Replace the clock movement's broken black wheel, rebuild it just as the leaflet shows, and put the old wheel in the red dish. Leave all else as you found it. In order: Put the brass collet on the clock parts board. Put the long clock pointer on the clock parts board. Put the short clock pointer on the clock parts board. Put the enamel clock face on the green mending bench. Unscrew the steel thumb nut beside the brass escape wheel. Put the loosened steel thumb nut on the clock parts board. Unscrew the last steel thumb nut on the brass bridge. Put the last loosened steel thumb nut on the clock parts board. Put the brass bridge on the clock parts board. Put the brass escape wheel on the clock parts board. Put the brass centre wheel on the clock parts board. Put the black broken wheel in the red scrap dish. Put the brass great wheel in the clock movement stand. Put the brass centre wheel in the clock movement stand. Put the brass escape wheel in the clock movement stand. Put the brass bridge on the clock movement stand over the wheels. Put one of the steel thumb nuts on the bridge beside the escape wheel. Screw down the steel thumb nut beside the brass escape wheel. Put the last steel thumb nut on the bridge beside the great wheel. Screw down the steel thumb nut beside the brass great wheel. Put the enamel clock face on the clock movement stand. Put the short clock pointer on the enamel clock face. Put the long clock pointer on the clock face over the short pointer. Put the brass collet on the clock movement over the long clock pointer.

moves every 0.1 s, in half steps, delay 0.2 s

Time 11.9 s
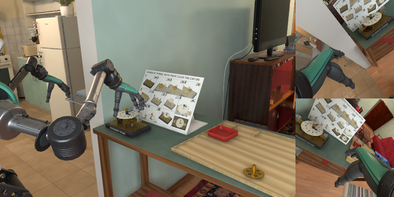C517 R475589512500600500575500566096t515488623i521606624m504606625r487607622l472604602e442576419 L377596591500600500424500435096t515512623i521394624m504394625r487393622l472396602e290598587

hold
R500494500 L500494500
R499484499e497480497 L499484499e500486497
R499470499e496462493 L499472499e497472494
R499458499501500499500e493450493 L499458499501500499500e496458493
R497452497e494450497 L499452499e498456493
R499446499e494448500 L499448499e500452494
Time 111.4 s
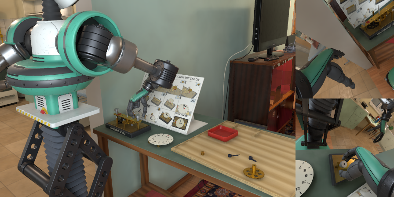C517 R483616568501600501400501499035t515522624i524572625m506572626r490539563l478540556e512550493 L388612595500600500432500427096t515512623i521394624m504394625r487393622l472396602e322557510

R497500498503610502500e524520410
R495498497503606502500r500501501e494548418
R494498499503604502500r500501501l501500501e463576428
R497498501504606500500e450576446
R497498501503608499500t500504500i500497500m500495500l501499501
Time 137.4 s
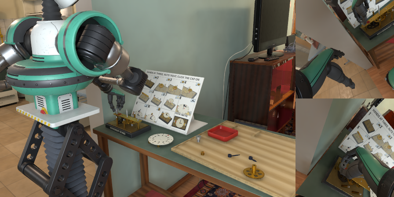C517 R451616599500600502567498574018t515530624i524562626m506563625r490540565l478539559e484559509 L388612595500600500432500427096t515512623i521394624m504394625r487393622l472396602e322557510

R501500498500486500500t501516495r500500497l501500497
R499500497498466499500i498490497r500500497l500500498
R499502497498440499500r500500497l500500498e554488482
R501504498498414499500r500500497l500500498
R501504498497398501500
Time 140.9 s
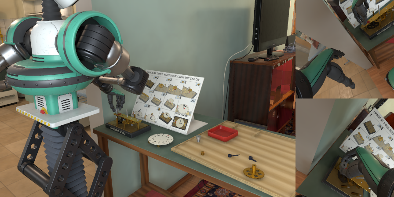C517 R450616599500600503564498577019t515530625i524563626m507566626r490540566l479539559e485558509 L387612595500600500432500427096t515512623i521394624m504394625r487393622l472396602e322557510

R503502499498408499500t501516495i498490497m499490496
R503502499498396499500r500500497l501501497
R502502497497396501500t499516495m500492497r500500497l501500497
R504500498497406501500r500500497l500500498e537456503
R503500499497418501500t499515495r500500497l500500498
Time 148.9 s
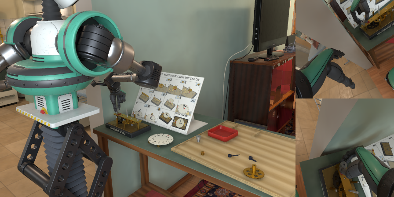C517 R451616598501600501497499600015t517532624i525562626m505562625r490540558l479540553e499552505 L388611595500600500432500427096t515512623i521394624m504394625r487393622l472396602e322557510

R503500499497428501500
R503500499497430501500t499514496r500501499
R502500501500430500500
R502500501500432500500
R503500499499438502500m501494497r500502499
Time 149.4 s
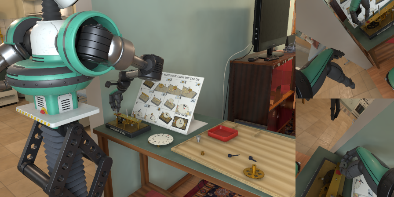C517 R451616599501600501432500573015t516532624i524562626m505562625r490541557l478541551e501546507 L387612595500600500432500427096t515512623i521394624m504394625r487393622l472396602e322557510

R502500501499450502500t499512497i499491498m501495498r500501500
R502498501499472502500t500504499i499497499m500498499
R501498498500494500500t500499500i500501500m499500500r500499500
R501500498500512500500i499502500m499501500r500499500
R501500498500524500500t500498500i500502500m500502500
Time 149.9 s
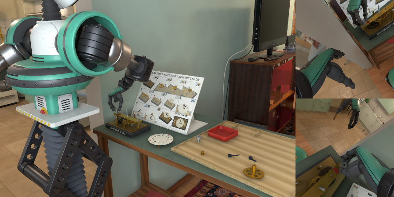C517 R451616599500600502408499538017t516531624i524563626m505563625r490542556l478541551e491548512 L387612595500600500432500427096t515512623i521394624m504394625r487393622l472396602e322557510

R502500501500544500500t500498500i500502500m500502500e541494480
R502500501501564498500t500495500i500505500m500505500r500500501l500500501
R499502497500574500500t500494500i499508499m501507500r500500504l500499503e543488476
R497500498501574503500i499506499r500499503e524512474
R497500498502574501500t499497500i500502500r500499506l501498505e506532473
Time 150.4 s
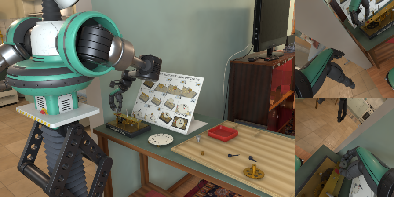C517 R452616599502600501429500571026t516526624i524568626m505567625r490541557l478541551e499546508 L388612595500600500432500427096t515512623i521394624m504394625r487393622l472396602e322558510

R497500498502576501500l500499504
R497498501502576501500r500500504l500500503
R499500502502576501500t500502500i500497500m501498500r500500503l500500503
R499500502500576500500t500504500i500494500m501495500
R499500502500574500500t500504500i500494500
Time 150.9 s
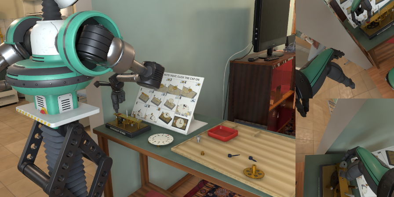C517 R451616598500600502491498600034t515522624i524572626m506572625r491540564l478540557e501553503 L388612595500600500432500427096t515512623i521394624m504394625r487393622l472396602e322557510

R498500499500574500500t500504500i500494500m500495500e447518521
R498500499498574499500t500503500i500494500m500495500
R498500499499560497500t500503500i500494499m500495500
R499502497499540497500t500503500i500499499m500495500
R502502497498506499500t500504500m500500499
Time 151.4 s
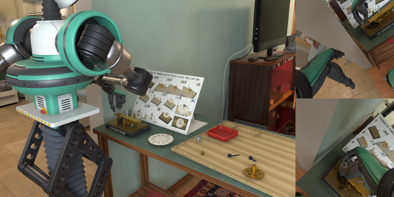C517 R451616599500600503555498583021t515528624i524563626m507565625r491540566l478539559e489559506 L388612595500600500432500427096t515512623i521394624m504394625r487393622l472396602e322557510

R502500497497470501500t500502500i499497500m499498499
R502500497498436499500t501507498i499493499m499494498r500500498l501500499e556488481
R503502499498410499500t500513496i498489497m499491497r500500497l501500497
R502502497497398498500t500516495m500491497
R502502497496396500500t500516495i498489497r500500497l501500497e556460490
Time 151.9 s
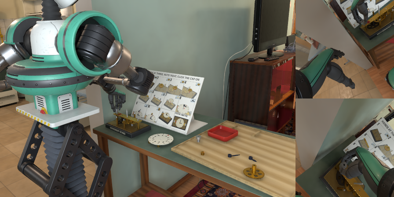C517 R451616599501600502535498594018t516530624i524563626m506563625r491540565l479539559e490558506 L387612595500600500432500427096t515512623i521394624m504394625r487393622l472396602e322557510

R502502497497406501500r500500497
R504500498499418502500m500492497l500500498
R504500498499424502500t500515495i498489496r499500497l500500498e503472515
R503500499499426502500
R504500500498426499500r500501497l500501498
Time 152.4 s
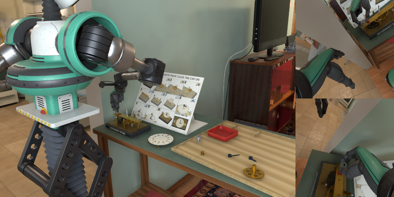C517 R451616599501600502452499587016t516531624i524562626m506562625r491540560l479539555e502550504 L387612595500600500432500427096t515512623i521394624m504394625r487393622l472396602e322557510

R503500499499430502500
R503498499499440502500e456494533
R503498499499454502500t499515496r499501499l500501499
R503498499500474500500
hold
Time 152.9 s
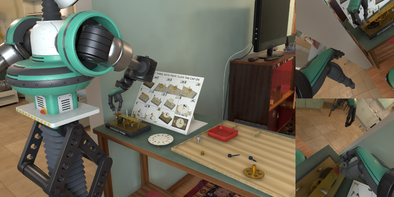C517 R451616599501600502410500544016t516531624i524562626m506562625r491541557l479540552e494548511 L387612595500600500432500427096t515512623i521394624m504394625r487393622l472396602e322557510

Rt499515495r500502499l500501499
hold
Rt499510497i498493498m500495498r500501500
R502498501500504500500t500502500i500498500m500499500r500499501l500499501
R502498501500508500500t500499500i500501500m500501500
R503500499500516500500t500499500i500501500m500501500
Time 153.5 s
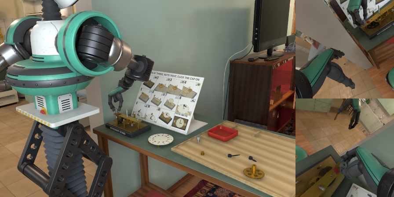C517 R451616599500600502407500537016t515531624i524562626m506562625r490543556l478542551e491547513 L387612595500600500432500427096t515512623i521394624m504394625r487393622l472396602e322557510

R503500499500530500500t500498500i500502500m500502500
R502500501500552500500t500498500m500502500
R501500498500568500500t500494500i499507499m500506499r500499502l501500501e550482477
R498502496499572502500t500494500i499509499m500507500l500500503e538490478
R495500497501574503500t500495500i499507499m500505500r500499506l500499503e519518474
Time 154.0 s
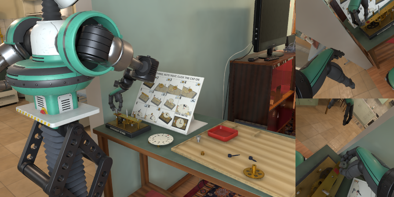C517 R452616599501600502419500559022t516528624i525565626m506566626r490542557l478541552e497547509 L387612595500600500432500427096t515512623i521394624m504394625r487393622l472396602e322557510

R496500500502574501500i499502500e504534477
R497500501502576501500i500499500r500499503l500500502
R498500499500576500500r500500502l501500502
R499498502502576501500t500505500i500497500m500495500r500500503l501499504
R499500502502576501500i500495500m500494500
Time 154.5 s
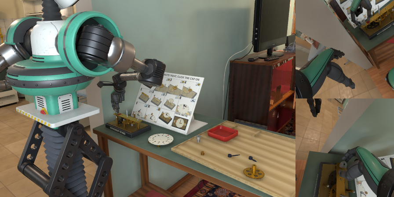C517 R451616598500600501474499597035t515522624i524573625m506572626r490540563l478540555e502551503 L388612595500600500432500427096t515512623i521394624m504394625r487393622l472396602e322557510

R497500501500576500500t500505500i500495500m500494500
R498500499498574499500t500504500i500495500m500494500e443514523
R498500499499570497500t499504500i500495500m500494500
R498500499499556497500t499504500i500495500m500494500
R498502499498532499500t500499500i500495500m500500499
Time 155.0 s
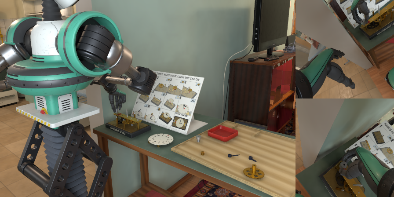C517 R451616599499600502543498590023t516528624i524567625m506565626r490540566l479539559e491558505 L388612595500600500432500427096t515512623i521394624m504394625r487393622l472396602e322557510

R499502497498494499500i500495500
R499502497498458499500t501507498i499498499m500494498
R501500498497426501500t501513497i499495498m500491498r500500497l500500498e563484478
R502500497497406501500t502519495i498492497m500489497l501500497
R502500497498398499500m500490496r500500497
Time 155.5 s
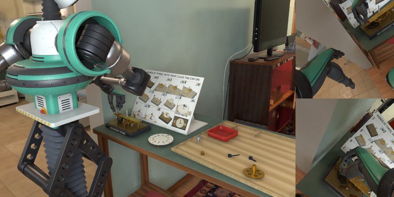C517 R451616599501600502553498585019t515529624i524562626m506563625r490540566l479539559e488559507 L387612595500600500432500427096t515512623i521394624m504394625r487393622l472396602e322557510

R501500498498400499500t500517495i498491497r500500497l501501498e550462494
R501500498497412501500i499490497r500500497l501500498
R501500498499422502500r500500497l500500498
R501500498499424502500e498476515
R501500498499426502500r500501497l500500498
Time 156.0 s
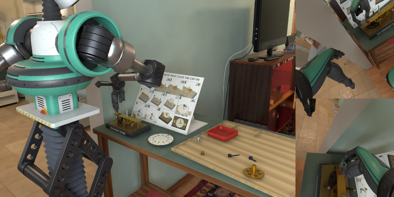C517 R451616599502600501468499595016t516531624i524563625m506562626r490540561l479540555e502550504 L388612595500600500432500427096t515512623i521394624m504394625r487393622l472396602e322558510

R501500498497428501500
R501498498499432502500e456500528
R501498498499440502500r500501498l500501499
R501498498500458500500t500509498i499495499m500494498r500500499
Rt500501500i500499500m500499500r500500501l500500501
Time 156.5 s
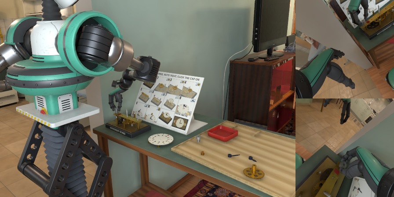C517 R451616599501600502416500554016t516531624i524563625m507562626r490541558l479539553e496548509 L387612595500600500432500427096t515512623i521394624m504394625r487393622l472396602e322557510

R502498497499504502500t500499500i500501500m500501500l500499501
R502500497499518502500t500499500i500502500m500502500
R501500498498534499500t500498499i500502499m500502499
R501500498499556497500t500497500i500502500m500502500e550488477
R501500498500570500500t500493500i500507500m500508499r500500502l501500502
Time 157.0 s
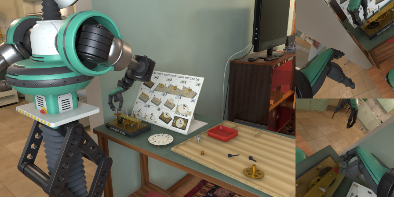C517 R452616599500600502410499544020t516529625i525565626m507564626r490541558l478540553e493548511 L387612595500600500432500427096t515512623i521394624m504394625r487393622l472396602e322557510

R498502496501572503500m500509499l501500504e536496477
R497500498502570501500i499504500m500506499e515524474
R496500500502572501500m500501500r500500502l500500503
R497500501502576501500
R497500501502576501500m500498500r500500502l500500502
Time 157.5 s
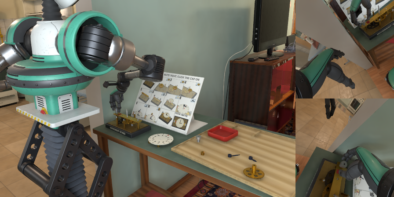C517 R452616598501600501450499587035t515523625i524572626m507574625r491541561l479539556e503548505 L388611595500600500432500427096t515512623i521394624m504394625r487393622l472396602e322557510

R497498501502576501500t500506500i500495500m500496500r499500504l500500502
R499498502500576500500i500494500m500495500
R497500501500574500500i500494500m500495500
R498500499501574498500t499505500i500494500m500495500r500500501
R498500499499570497500t499504500i500494500m500495500e442510525
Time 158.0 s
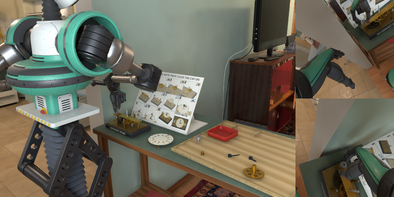C517 R451616599499600502518498598027t516526625i524568626m507569625r490540565l479539559e497556504 L388612595500600500432500427096t515512623i521394624m504394625r487393622l472396602e322557510

R498500499498554499500t500504500i500494500m500495500
R498502499498534499500t501500500i500499500m500494500
R499502497498516499500t501506498i499496498m499497498
Rt501513496i499493497m499494497r500500497l500500497
Rt502519494i498491497m499492496l501500497
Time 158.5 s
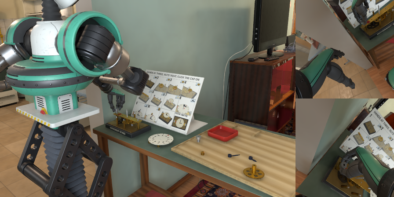C517 R451616599500600503566498575019t515529625i524562626m507564626r490540566l478539560e484559509 L387612595500600500432500427096t515512623i521394624m504394625r487393622l472396602e322557510

Rr500500497
R502500497498494499500t501516495m500491496r500500497l501501498
R502500497497476501500i499490497l501501498
R502500497497450501500r500500497l500500498
R504500498498422499500r500501497l500500498e567484476
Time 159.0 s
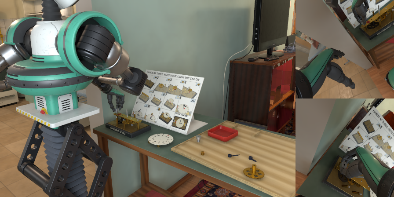C517 R451616599501600502566498575016t515532624i524562626m506564625r490540562l479540556e484559509 L387612595500600500432500427096t515512623i521394624m504394625r487393622l472396602e322557510

R504500498498402499500
R504500498497394501500t500516495i498492497r500501497l500501498
R504502498497398501500e548458493
R504500498499410502500
R504500498499420502500r500501499l500501498
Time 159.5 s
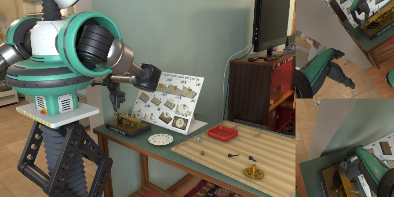C517 R451616599501600501499499600015t516532624i524561625m507564625r490541558l479540553e499554504 L388612595500600500432500427096t515512623i521394624m504394625r487393622l472396602e322557510

R504500500500424500500e496480516
R504498500500426500500
R504498500500428500500
R504498500499434502500e458500529
R503498502499442502500t499515495m500492497r500501499
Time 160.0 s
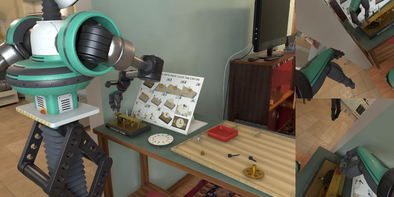C517 R451616599501600501431500572016t515532624i524562625m506564625r490542556l478542551e500547507 L387612595500600500432500427096t515512623i521394624m504394625r487393622l472396602e322557510

R503498502502462501500t499507498i499496499m500496499
R502498501502486501500t500499500i500501500m499500500r500499500
R502498501500506500500m500501500r500499501
R502498501499520502500t500499500i500502500m500502500
R502500501500540500500t500498500i500502500m500502500
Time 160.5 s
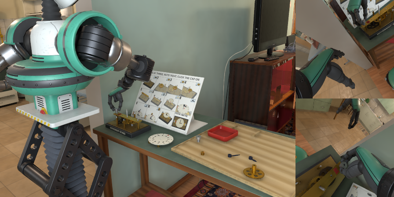C517 R451616599501600502408500538017t515531624i524562625m506564625r490543556l478542551e492547512 L387612595500600500432500427096t515512623i521394624m504394625r487393622l472396602e322557510

R501502498500560500500t500497500i500503500m500503500e551486476
R501500498502570501500t500492500i500508500m500507500r500499504l500500503
R499500497502570501500i499508500m500505500l500499503e531498478
R497500498499570502500l501498506e512528475
R497500498499574502500i500501500r500499505l500499503
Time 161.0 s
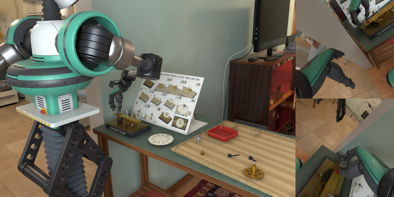C517 R452616599501600502431500573027t516526624i524568626m506569625r490542558l478542551e501545508 L388612595500600500432500427096t515512623i521394624m504394625r487393622l472396602e322557510

R497500501502576501500i500499500
R499498502503576499500r500500504l500500502
R499500502501576498500t500505500i500495500m500495500l501499504
R497500501500576500500i500495500
R497500501500576500500i500494500m500495500
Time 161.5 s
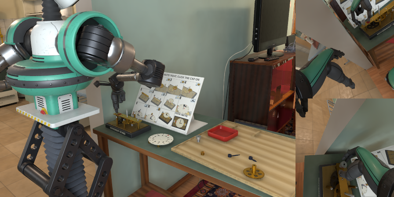C517 R451616598500600502492498600035t515522624i524572626m506572625r490540565l478540556e501552504 L388612595500600500432500427096t515512623i521394624m504394625r487393622l472396602e322557510

R498500499500576500500t499504500i500494500m500495500
R499500497500566500500t499504500i500494500m500495500
R499502497498550499500t500504500i500494500m500495500
R499502497497520498500t500504500i500499499m500499499
R499502497497484498500t500501500i500498499m500498499e513492498
